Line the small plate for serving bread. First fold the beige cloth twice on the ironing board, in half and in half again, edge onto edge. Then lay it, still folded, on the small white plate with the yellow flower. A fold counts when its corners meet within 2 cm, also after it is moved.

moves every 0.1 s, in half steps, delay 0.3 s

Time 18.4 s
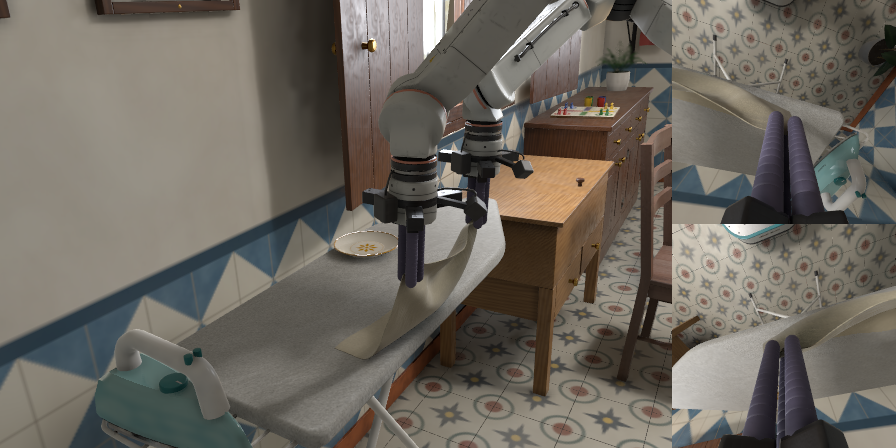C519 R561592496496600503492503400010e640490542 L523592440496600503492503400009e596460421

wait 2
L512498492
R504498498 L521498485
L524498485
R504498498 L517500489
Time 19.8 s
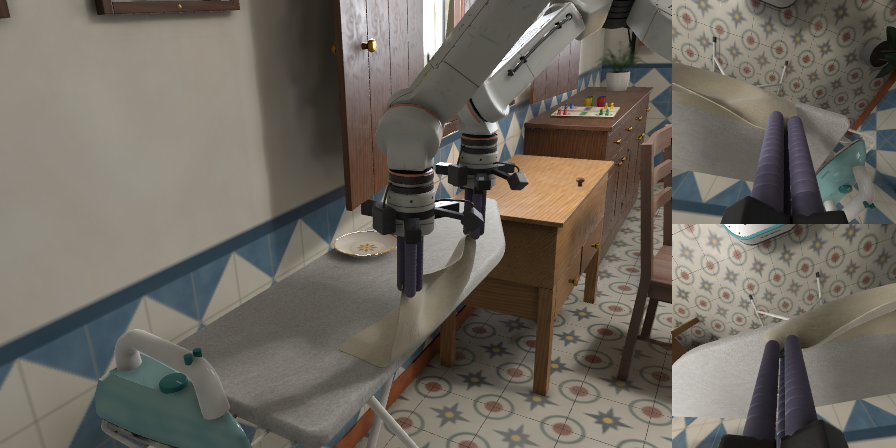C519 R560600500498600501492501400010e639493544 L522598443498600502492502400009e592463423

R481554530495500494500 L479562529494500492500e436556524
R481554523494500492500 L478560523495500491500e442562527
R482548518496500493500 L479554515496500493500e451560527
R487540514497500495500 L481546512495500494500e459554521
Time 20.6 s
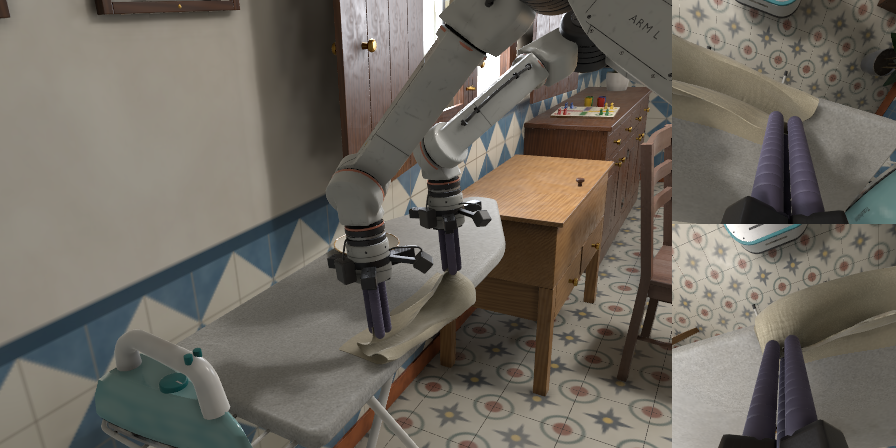C519 R553623511509599494492494400009e629514548 L511623455510599493491494401009e569485436

hold
hold
hold
hold
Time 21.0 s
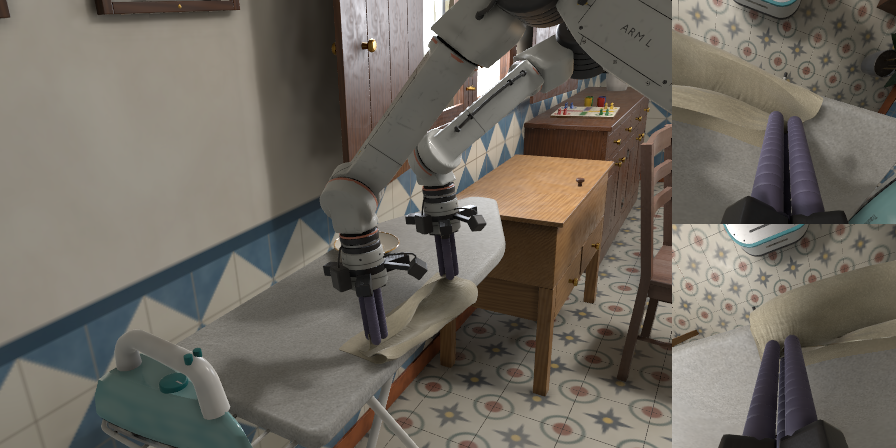C519 R552626512511599493492493401009e627517547 L510626455511599493491494401009e567489437

hold
R503502501499500498500 L498502505499500498500
R505508504498500496500 L495508512495500496500
R504510507497500495500 L491510513495500496500
R504508507495500496516 L491508513497500495516
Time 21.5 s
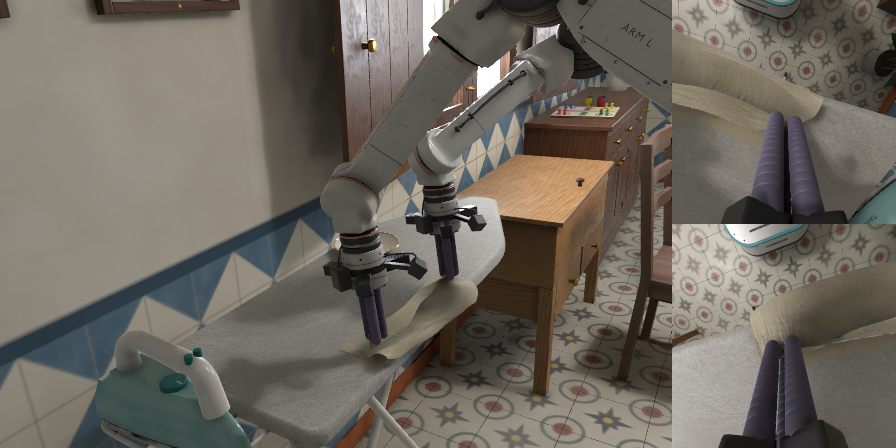C519 R552626512511599493492493401009e627517547 L510626455511599493491494401009e567489437

R500502504 L494502510
R497494504499502498531 L496494505500500500531
R496490505 L495490503
R494490505500500500505 L493490504500500500515
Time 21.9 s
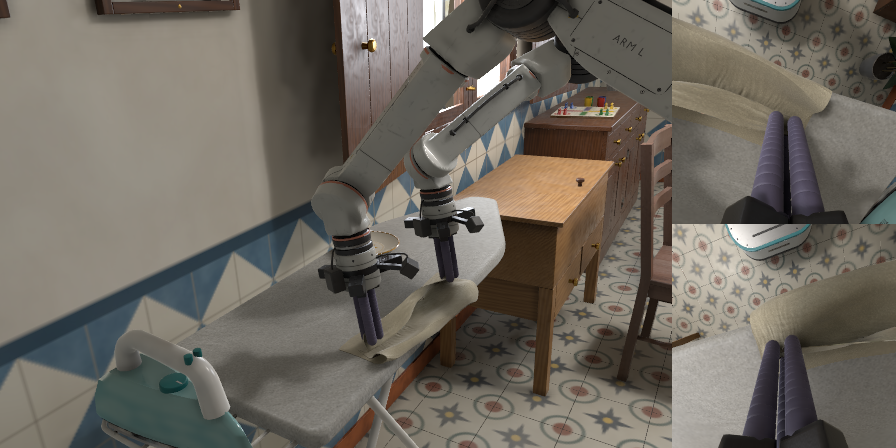C519 R552628513514599490492491401009e626520548 L508628458514598490491491401009e564494439

R490490507 L490490507
R488490508 L488488508
R490482507 L490482507
R492474506504500503500e499498498 L492474506502500504500
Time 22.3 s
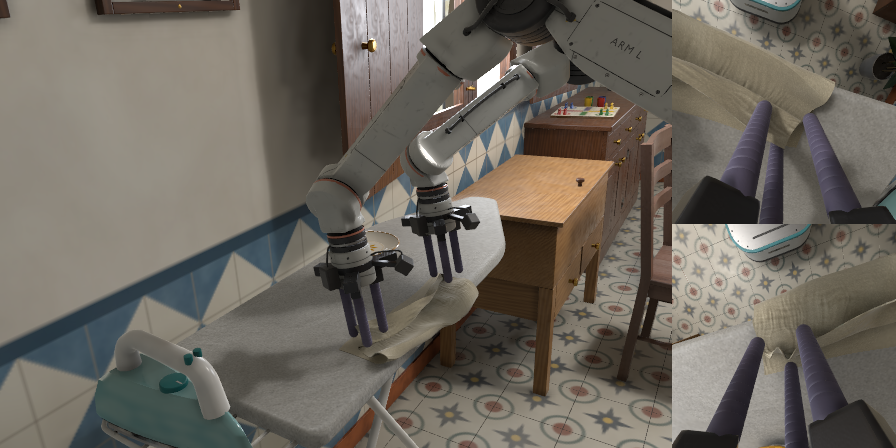C519 R551626514515598489491491401045e626520547 L507627459515598490491491401045e563495439

R498468501509500513500 L498468501508500512500
R505464497515500521500 L505464497515500521500
R509462495518500527500 L509462495518500527500
R509466495517500525500 L509464495517500525500
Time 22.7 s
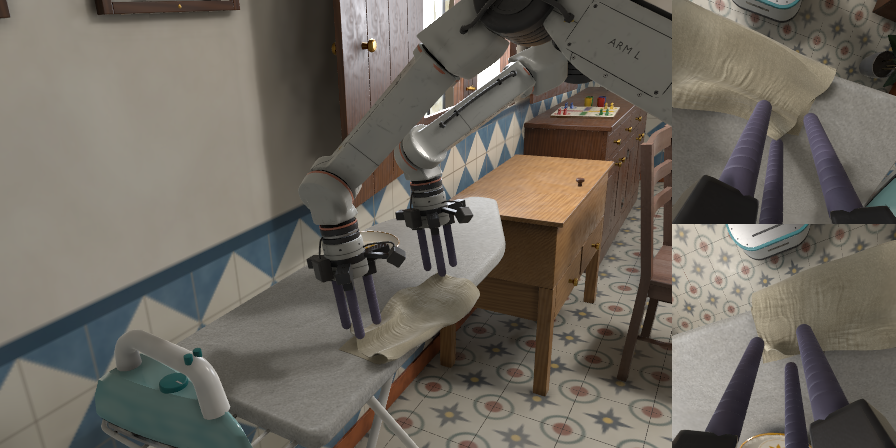C519 R548623516514599490491491401045e626519547 L504623461514599490491492401045e564494439

R504478498510500515500 L504480498511500517500
L499494498
R498502501
hold
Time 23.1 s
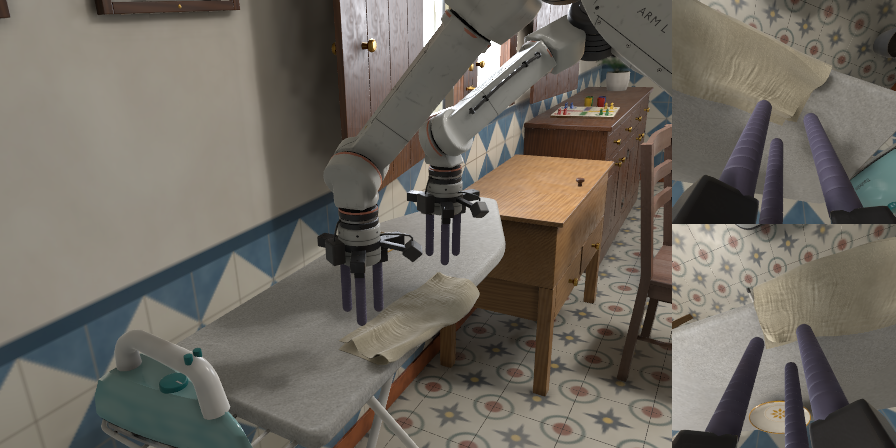C519 R549616516496600503492502400045e633507548 L505615461496600503492502400045e572481434

hold
hold
R504494495 L505496497
L505496497
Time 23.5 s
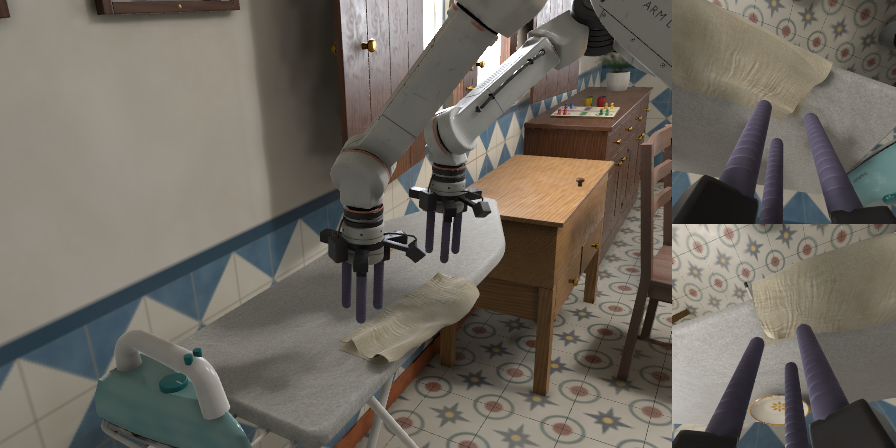C519 R548615516494600504492503400045e633506548 L504615461494600504492504400045e573480434

hold
R502498499
hold
hold
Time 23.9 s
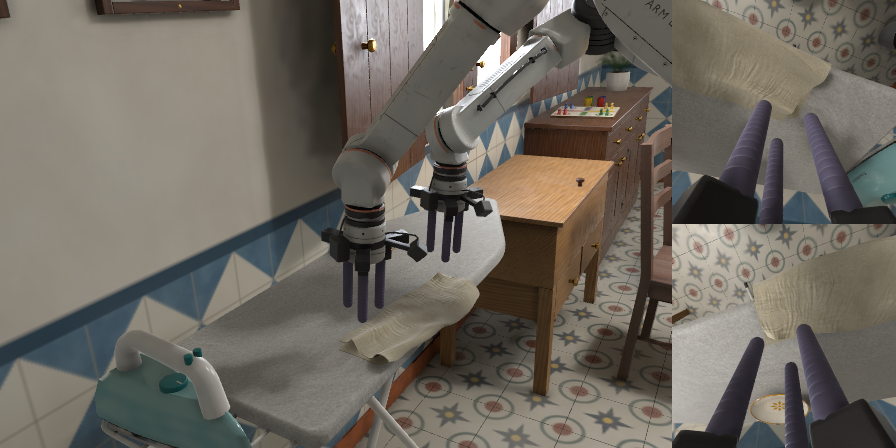C519 R549615515494600504492503400045e633506547 L505615460494600504492504400045e573479433

R504518495499500498492e490522503 L509518509498500496492
R508536494497500495485e481536503 L516536519496500493485
R506546495495500491500 L517544525494500492500
R504544495494500492500 L514544522495500494500
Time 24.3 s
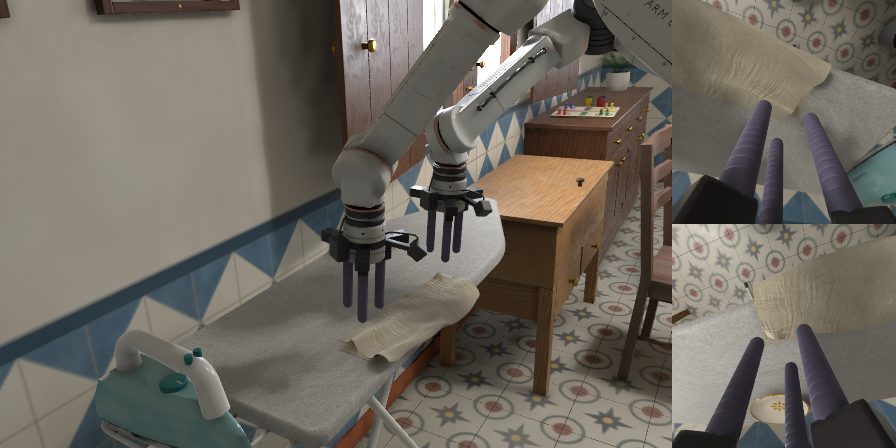C519 R549615515494600504492503400045e633506547 L505615461494600504492504400045e573479433

R506542495 L511542512498500496500
R504534495 L505536502
R503524496 L503524496
R501514497 L503514496500498500503
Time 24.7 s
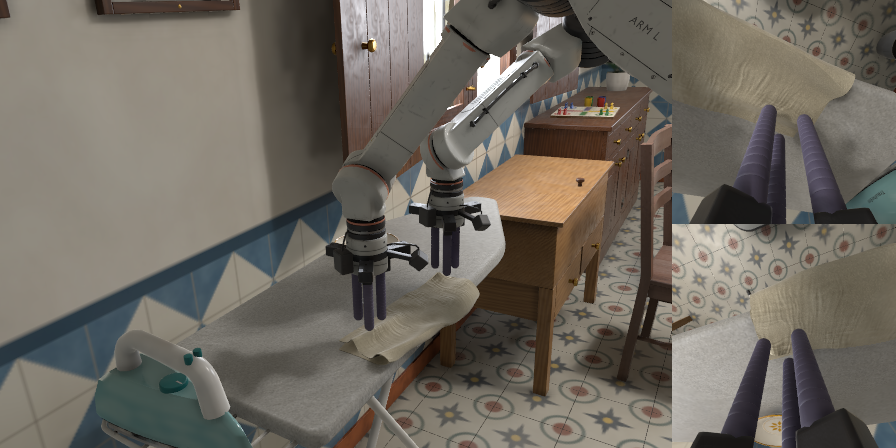C519 R550624514500600500492500400030e630512548 L508624465499600500492500400030e571487439

R497506499500494500500e495520503 L501504493500494500500
R493502499500490500500 L503500483500492500506
R492498497500490500500 L504500478500490500500
R492498497501490502500 L504500478500488500504
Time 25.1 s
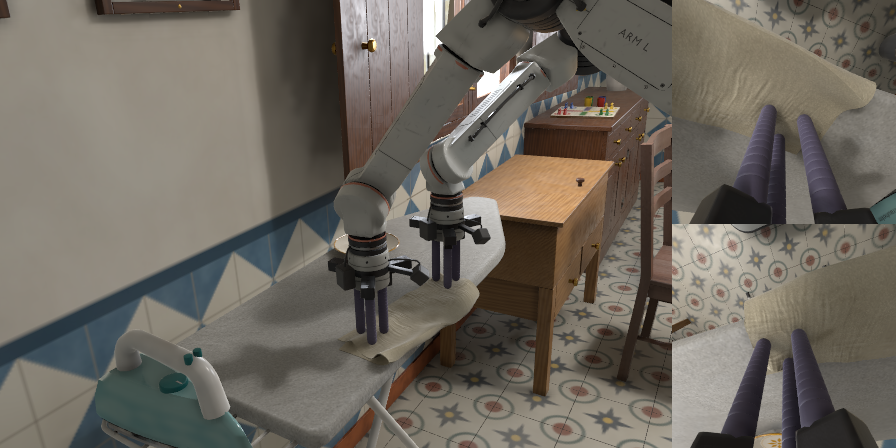C519 R550630514500600500492500400030e628515547 L509630466500600500492500400030e568491441

R492500497501490502500 L502500479500488500500
R494498496500490500500 L503498480500490500500
R495496496 L503496487500494500500
R499490498 L502490495e505502506
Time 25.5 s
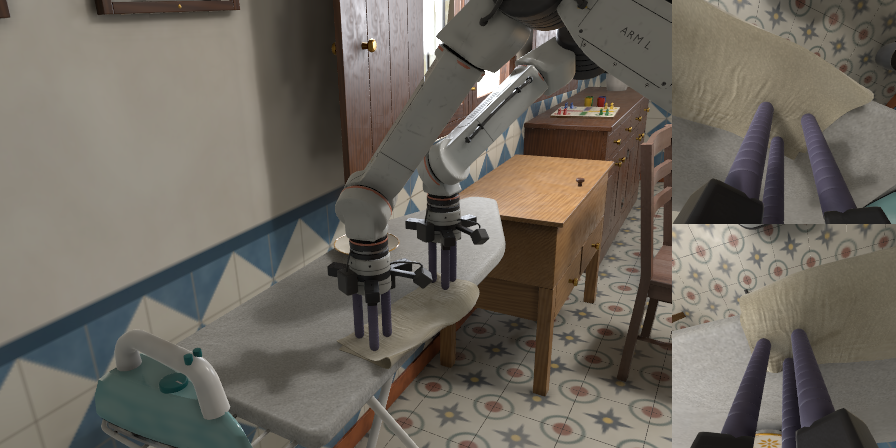C519 R548630514500600500499500400030e627517547 L509630462500600500500500400040e568490440

R502476499 L502478499
R502462499 L502464499
R504448498e510482502 L504448498
R502440499e513480503 L504440498
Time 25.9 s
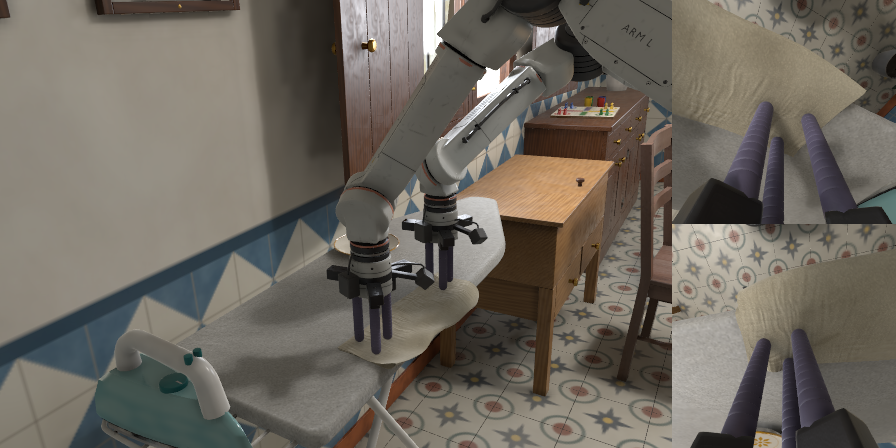C519 R547630513500600500504500400030e627518547 L509630459500600500505500400040e569489439

R502460499 L502458499
R502486499
hold
hold
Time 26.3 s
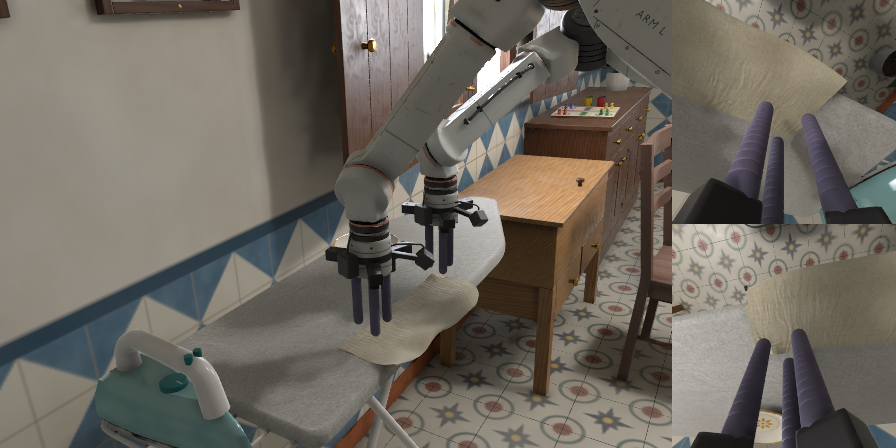C519 R547620513500600500504500400030e629512547 L509620459500600500505500400040e573483437

hold
hold
R502498499
L500500500
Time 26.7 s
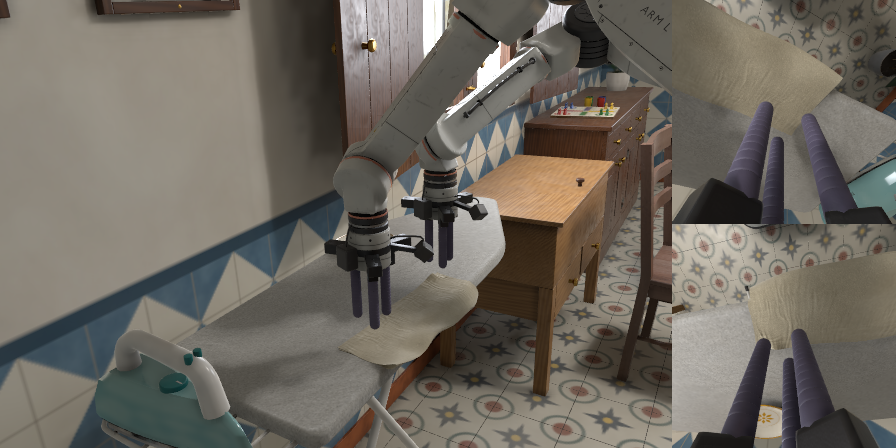C519 R547618513500600500504500400030e630512547 L509618460500600500505500400040e574482437

R500500500
hold
hold
hold
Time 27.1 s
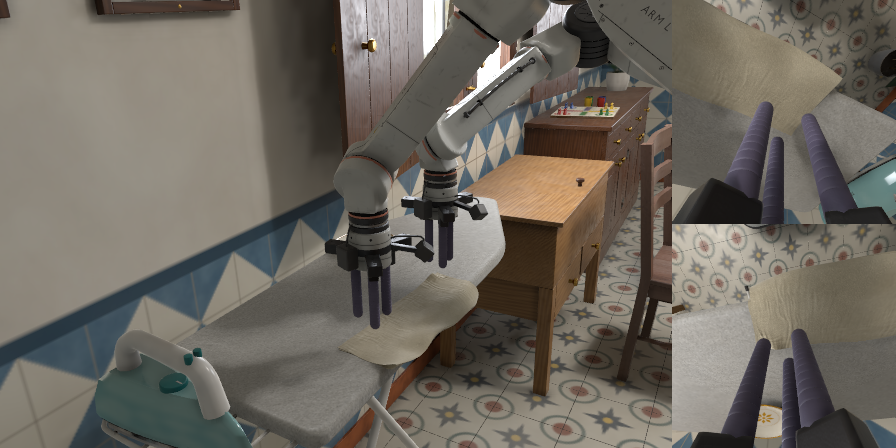C519 R547618513500600500504500400030e629512547 L509618460500600500505500400040e574482437

R513498491507502510503 L512498489506502508500
R525498483514504518508 L523498479512504519504
R531496477515504521500 L527496470516506523500e514462466
R531496477515506526500e514462493 L529496469517506525500e500462451
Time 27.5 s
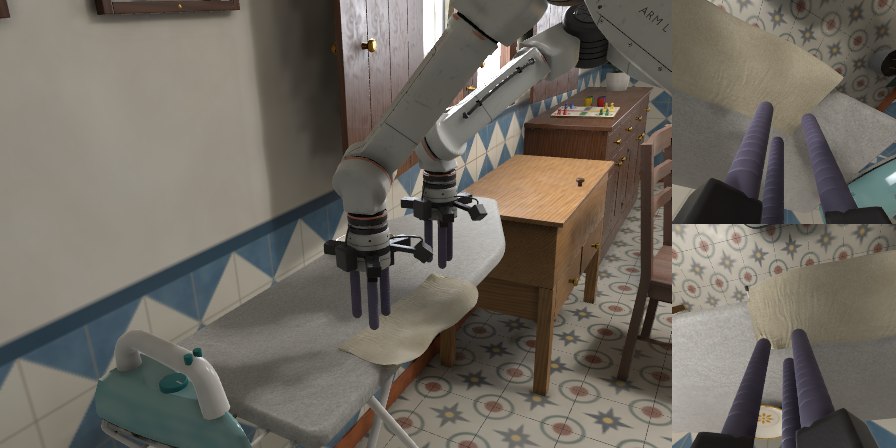C519 R547618513500600500504500400030e629512547 L509618460500600500505500400040e574483437

R529500478515506526514e507460483 L526500471515504526503e482466433
R524500481515504524500e497450463 L521500476515506524500
R520500483514504522500e489444447 L518500477514506522500
R522500482514506522509e486454446 L518500477514504522503
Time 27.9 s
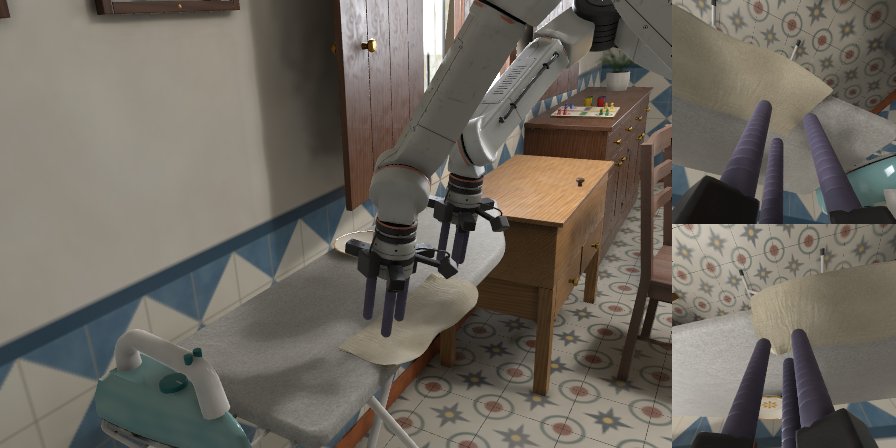C519 R553618509484598511499511401030e633503546 L514618454484598511500511401044e576474429

R524500485515506524500e487480466 L519500479513504525500e447508415
R523500488515504526500e487506491 L519500484514506527500e452518432
R521500489515504526500e482524505 L519500488515506528500e456524453
R520506490515504526506e477538507 L518504491516504528506e459532476
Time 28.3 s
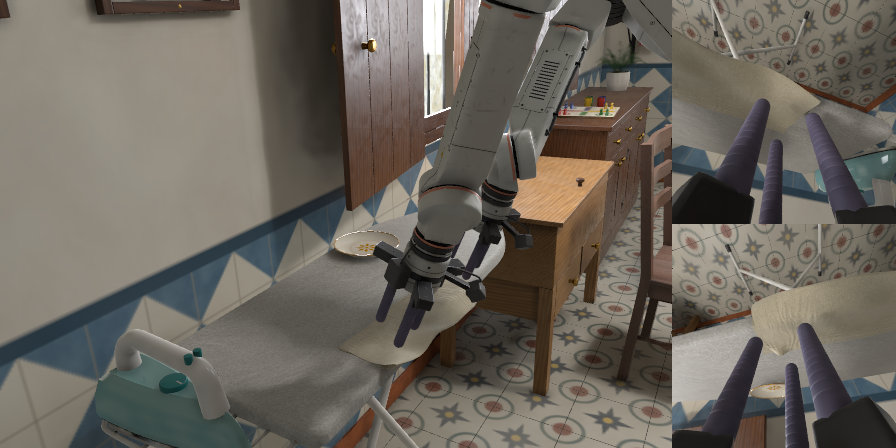C519 R557619505468592522493521403050e632491536 L519619449468592522493521403050e567469408

R515514490515504526500e468546503 L514512493517500525500e457542499
R513520491515502524500 L513520491516500523500e450554512
R513522491515500524504 L513520491516500523504e446562518
R510526493516500523500 L510524493516500523500e447574529
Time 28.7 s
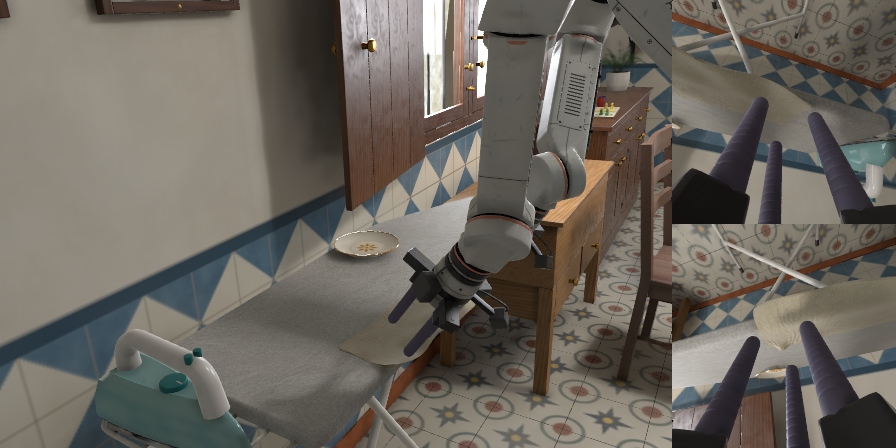C519 R562619503452581534485530406056e629494535 L522619446452581534484529406056e558474396

R507532496515500521500 L505532497515500524500e450586543
R504536500515500521500 L504536498515500524500e449598542
R499536503515500521500 L499536503515498521500e453602535
R492538506513500520500 L492538506515498521500e464600539
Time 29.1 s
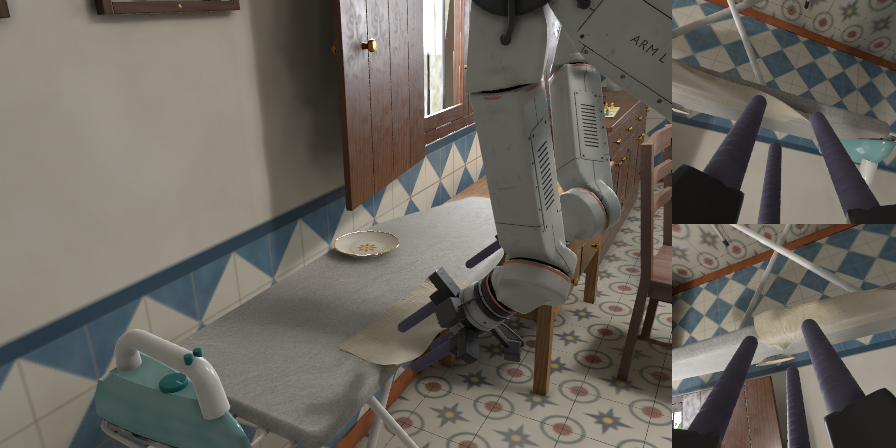C519 R564625501439567542478537410060e619503530 L525625444439567543478537410060e547487400

R492532506510500515500 L490530507511500517500e480576535
hold
hold
hold
